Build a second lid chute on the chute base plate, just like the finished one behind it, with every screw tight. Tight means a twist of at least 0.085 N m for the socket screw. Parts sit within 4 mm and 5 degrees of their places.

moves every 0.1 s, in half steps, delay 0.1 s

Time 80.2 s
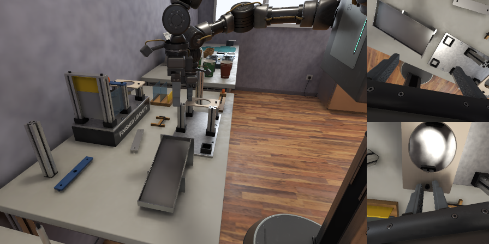C528 R507603501500600500522500403020e563510510 L494563407500600500499500600110e521475355

R500498500500382500500
R502498501500382500500
R500498500500382500500e497490498
R501500498500380500500e500500500
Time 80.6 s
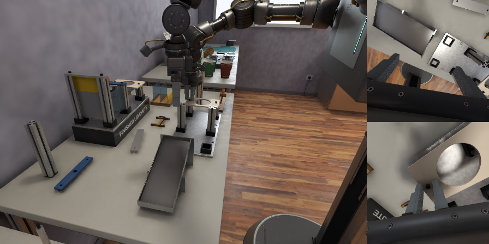C528 R507603501500600500588500453020e563506510 L494563407500600500499500600110e521475355

R500500500500380500500e500502500
R499500502500380500500e498502499
R500500500500380500500e498500499
R501500498500382500500e498500499
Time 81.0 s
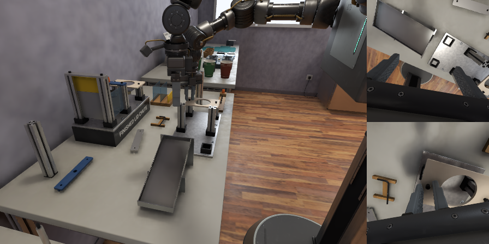C528 R507603501500600500593500536020e563506509 L494563407500600500499500600110e521475355

R500498500502380501500e499498502
R500498500500380500500e498498499
R502500501500380500500e499498502
R500500500500380500500e500500500
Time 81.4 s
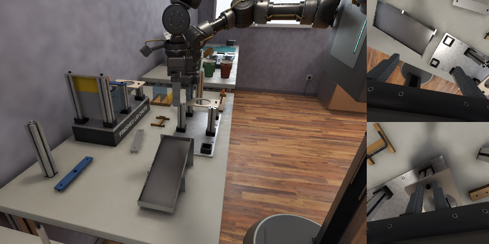C528 R507603501500600500534500594020e562505509 L494563407500600500499500600110e521475355

R500500500500380500500e500502500
R501500498500380500500e499500502
R500498500500382500500e499498502
R500500500500380500500e501498498
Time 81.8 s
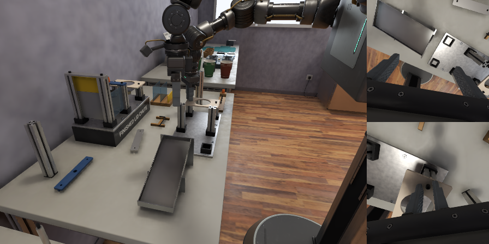C528 R507603501500600500452500588020e563505509 L494563407500600500499500600110e521475355

R500500500500380500500e499502502
R500500500500382500500
R500500500500390500480
R500498500500428500500
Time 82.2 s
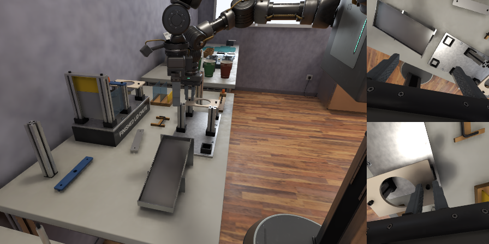C528 R507603501500600500402500521020e562505509 L494563407500600500499500600110e521475355

hold
hold
hold
hold
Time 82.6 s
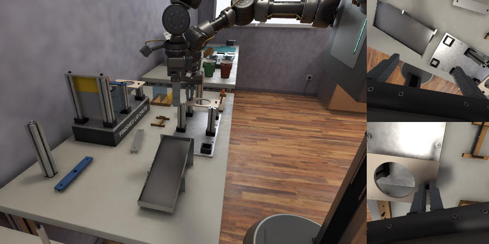C528 R507603501500600500401500489009e562503508 L494563407500600500499500600110e521475355

R500500500500508500500
R500500500500548500500
R500500500500594500500
R500500500500618500500
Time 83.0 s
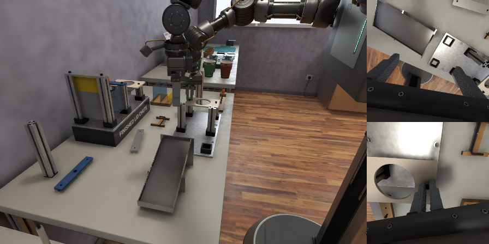C528 R507603501500600500400500503009e562504509 L494563407500600500499500600110e521475355

R500500500500624500500
R500500500500624500500
R501500498500624500500
R501500498500624500500
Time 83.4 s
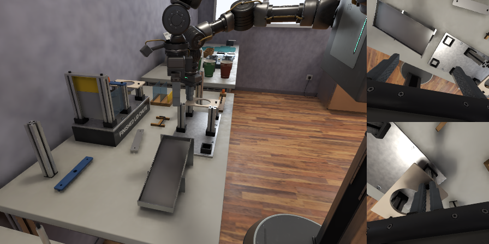C528 R507603501500600500438500578009e563509510 L494563407500600500499500600110e521475355

R500498500500622500500e502514501
R500498500500624500500e500502500
R500498500500624500500e500500500
R501498498500622500500e502498501
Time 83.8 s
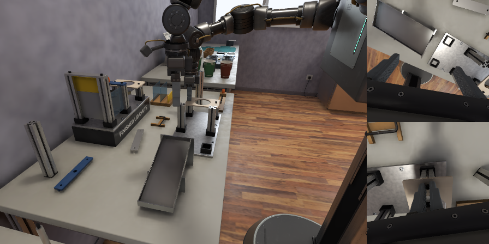C528 R507603501500600500521500598009e563512510 L494563407500600500499500600110e521475355

R501500498500624500500e500502500
R501500498500624500500e500500500
R500500500500624500500e500498500
R500498500500624500500e500496500
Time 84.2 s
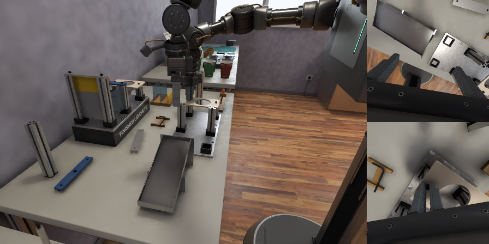C528 R507603501500600500589500545009e563513511 L494563407500600500499500600110e521475355

R501498498500624500500e497502501
R500498500500624500500e502504501
R500500500500624500500e498502499
R500500500500626500500e503498499
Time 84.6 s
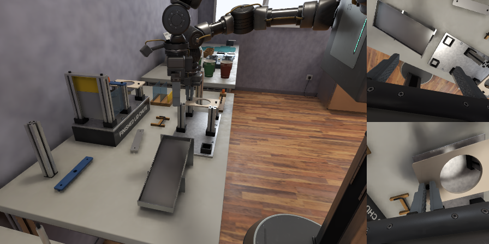C528 R507603501500600500592500460009e564513511 L494563407500600500499500600110e521475355

R500498500500624500500e500498500
R500498500500624500500e498500499
R500498500500624500500e498500499
R501500498500622500500e500498500
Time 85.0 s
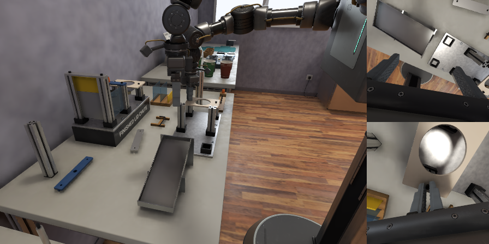C528 R507603501500600500525500403009e563513511 L494563407500600500499500600110e521475355

R501500498500624500500
R500498500500624500500e502512501
R500498500500616500500
R500498500500576500500
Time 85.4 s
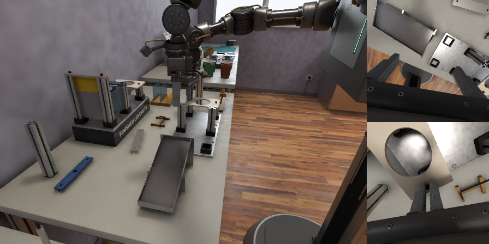C528 R507603501500600500441500419009e563514510 L494563407500600500499500600110e521475355

hold
hold
hold
R501500498500450500511
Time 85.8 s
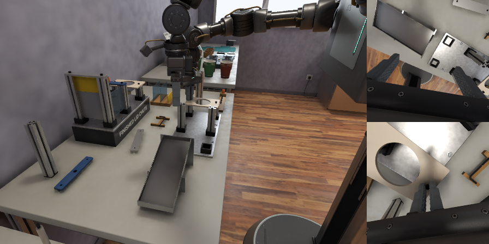C528 R507603501500600500418500443009e564516510 L494563407500600500499500600110e521475355

R500502500500402500500
R500500500500378500500
R502500501500376500500e498472499
R503500499500376500500
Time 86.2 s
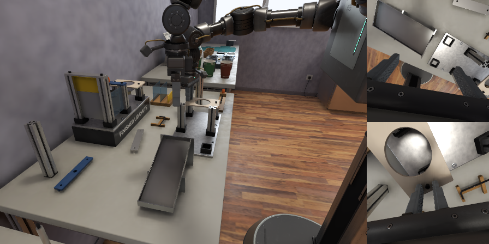C528 R507603501500600500460500408020e563514510 L494563407500600500499500600110e521475355

R500498500500376500500
R500500500500376500500
R500498500500374500500
R500500500500378500500
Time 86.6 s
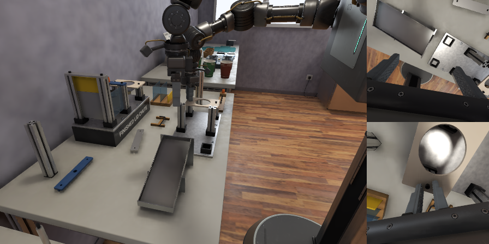C528 R507603501500600500547500412020e563508510 L494563407500600500499500600110e521475355

R500498500500378500500e498492499
R500500500500376500500e500502500
R500500500500376500500e499502502
R500500500500376500500e497500501
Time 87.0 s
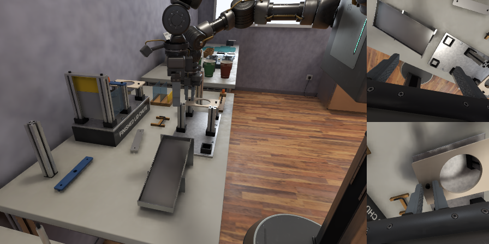C528 R507603501500600500598500480020e563506509 L494563407500600500499500600110e521475355

R500500500500376500500e503502499
R500498500500374500500e500500500
R502498501500376500500e502498501
R500500500500376500500e500500500
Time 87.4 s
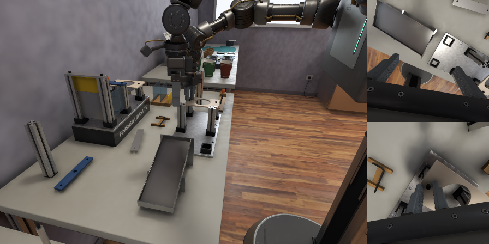C528 R507603501500600500577500564020e562506509 L494563407500600500499500600110e521475355

R500502500500376500500e498502499
R501500498500374500500e501496498
R500496500500376500500e501494498
R503502499500376500500e498502503
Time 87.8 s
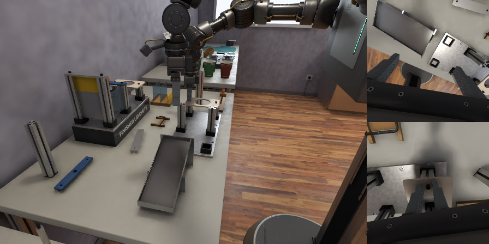C528 R507603501500600500499500600020e562505509 L494563407500600500499500600110e521474355

R498498499500376500500e499502502
R500500500500376500500e499500502
R500500500500376500500e500498500
R500500500500376500500
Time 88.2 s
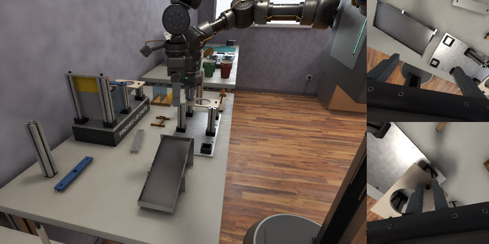C528 R507603501500600500422500562020e562506509 L494563407500600500499500600110e521475355

R501500498500384500480e498486496
R500498500500426500500
R500500500498470499500
hold
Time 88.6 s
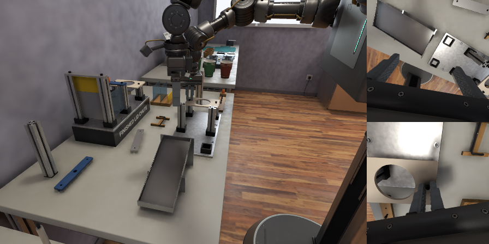C528 R507603501500600500400500491009e562503508 L494563407500600500499500600110e521475355

R502500501500508500500
R502500501502550501500
R500500500500596500500
R500500500500620500500
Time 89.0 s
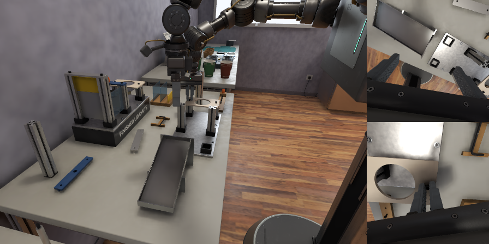C528 R507603501500600500400500502009e562504509 L494563407500600500499500600110e521475355

R500500500500624500500
R500500500500624500500
R502500501500624500500
R502500501500624500500
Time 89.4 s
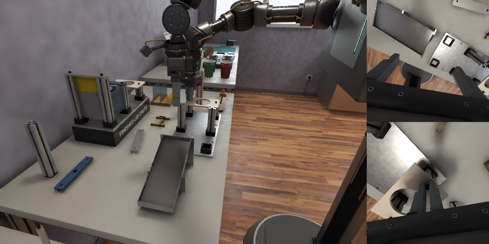C528 R507603501500600500437500578009e563510510 L494563407500600500499500600110e521475355

R500500500500624500500e504514500
R501500498500624500500e498504499
R501500498500624500500e498494499
R501500498500624500500
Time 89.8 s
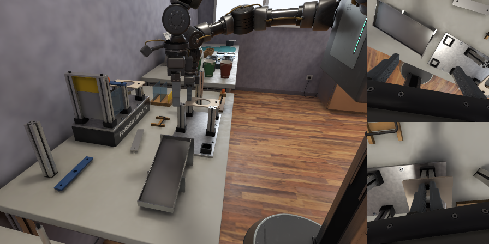C528 R507603501500600500521500598009e563513511 L494563407500600500499500600110e521475355

R501500498500624500500e498502499
R500500500500624500500e501500498
R500500500500624500500e501496498
R500500500500624500500e501496498
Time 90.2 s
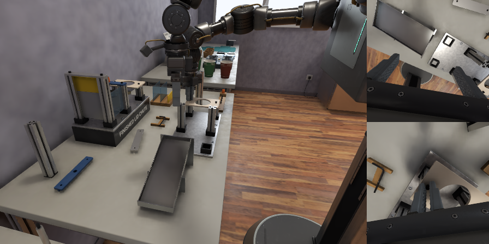C528 R507603501500600500589500545009e563513511 L494563407500600500499500600110e521475355

R500500500500624500500
R500498500500624500500e500502500
R500498500500624500500e500498500
R500498500500624500500e500494500
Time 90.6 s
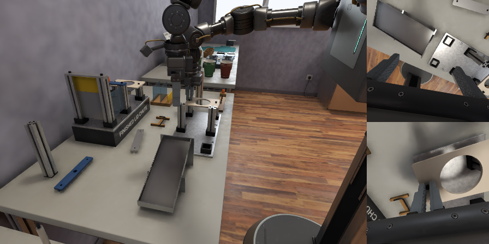C528 R507603501500600500591500459009e563513510 L494563407500600500499500600110e521475355

R501498498500624500500e500498500
R500498500500624500500e503496499
R500500500500626500500
R500500500500624500500e500502500
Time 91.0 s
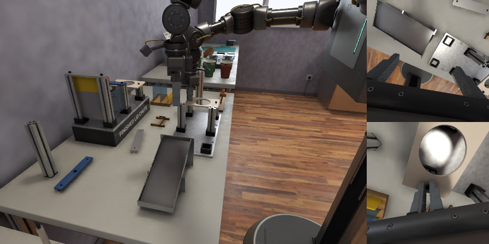C528 R507603501500600500526500403009e563512510 L494563407500600500499500600110e521475355

R500500500500624500500
R500498500502624501500
R500498500500618500500
R500500500499576502500
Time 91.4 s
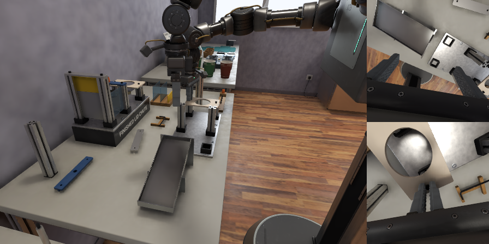C528 R507603501500600500442500419009e564515510 L494563407500600500499500600110e521475355

hold
R501500498500504500500
hold
R500498500
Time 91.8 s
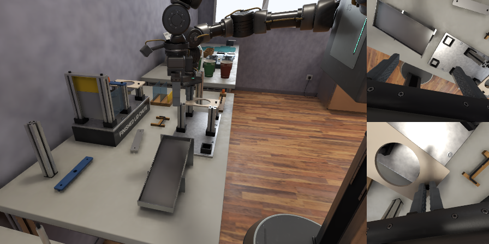C528 R507604501500600500418500443009e564517511 L494563407500600500499500600110e521475355

R500498500500492500511
R500500500500450500500e498484499
R500500500500406500500
R503500499500382500500
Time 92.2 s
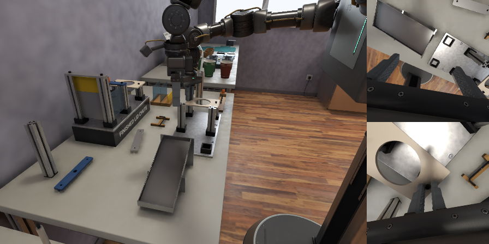C528 R507604501500600500426500432020e564516510 L494563407500600500499500600110e521475355

R501500498500378500500
R502500501500376500500
R500498500500376500500e499468494
R500500500500376500500
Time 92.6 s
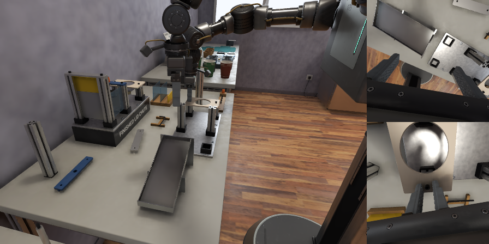C528 R507604501500600500503500400020e563512510 L494563407500600500499500600110e521475355

R500498500500376500500
R502500501500376500500
R500498500500378500500e498492499
R500500500500376500500e503504499
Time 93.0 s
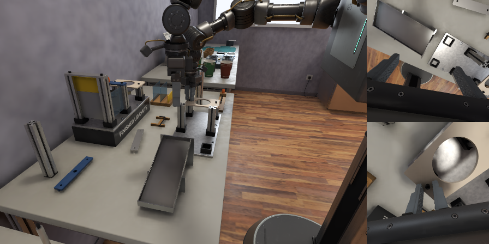C528 R507604501500600500580500440020e562506509 L494563407500600500499500600110e521475355

R500500500500376500500e499504502
R500500500500376500500e500500500
R500500500500378500500e501500498
R500498500500376500500e500500500
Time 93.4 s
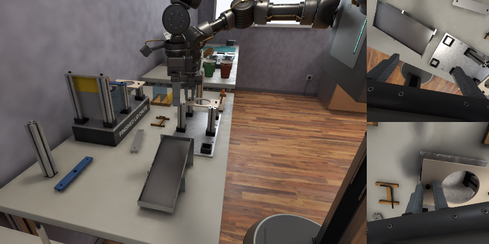C528 R507604501500600500597500523020e562506509 L494563407500600500499500600110e521475355

R500498500500376500500e498498499
R503504499500376500500e500502500
R500500500500376500500e499498502
R500500500500376500500e499500502
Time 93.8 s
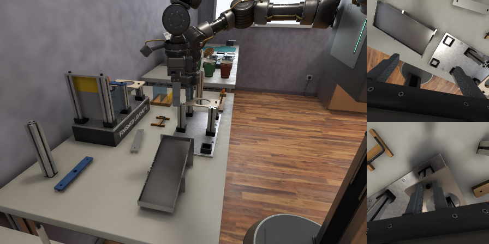C528 R507604501500600500543500590020e562506509 L494563407500600500499500600110e521475355

R500498500500376500500e499500502
R500496500499376502500e501496506
R503502499500378500500e498502503
R500502500500376500500e501500498
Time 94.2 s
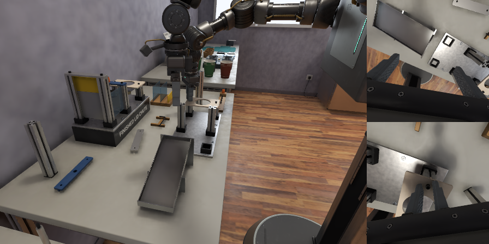C528 R507603501500600500458500591020e563506509 L494563407500600500499500600110e521474355

R500500500500376500500e501502503
R498496499500376500500
R500500500500386500480e499490494
R500500500500426500500
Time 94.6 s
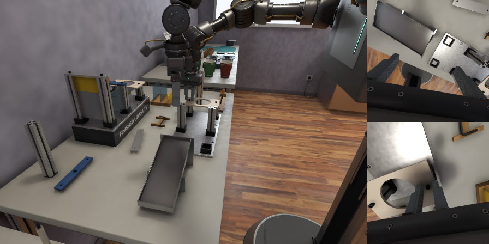C528 R507604501500600500403500524020e563505509 L494563407500600500499500600110e521475355

R502500501500470500500
hold
R500500500500508500500
R500500500500550500500
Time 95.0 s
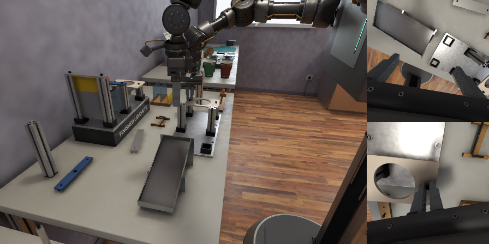C528 R507604501500600500400500491009e562504509 L494563407500600500499500600110e521475355

R500500500500596500500
R500500500500620500500
R500500500500624500500
R500500500500624500500
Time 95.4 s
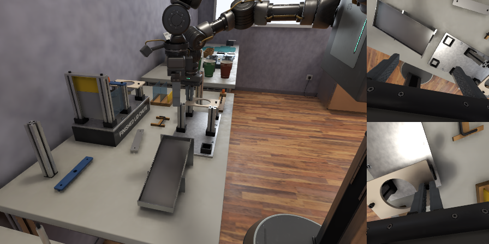C528 R507604501500600500411500545008e563508510 L494563407500600500499500600110e521475355

R502500501500624500500
R502500501500624500500
R501500498500624500500e502510501
R501500498500624500500e498502499
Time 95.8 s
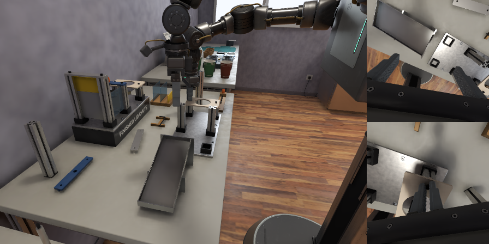C528 R507604501500600500479500598008e563513511 L494563407500600500499500600110e521475355

R501500498500622500500e503496499
R500500500499624502500e502496504
R500500500500624500500e499498497
R500500500500624500500e501500498
